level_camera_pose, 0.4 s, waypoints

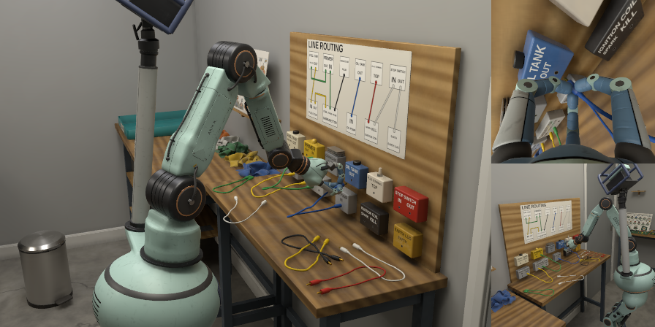R 292 571 1584, 81 52 26, -50 85 -16, 8, tips 0 -10 131, 12 4 132, -12 6 132. Base. Camera 714, -1 29 96, 100 2 0
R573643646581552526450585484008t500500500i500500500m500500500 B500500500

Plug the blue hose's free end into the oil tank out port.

R572646640577564504436577497000i484501490m513494489
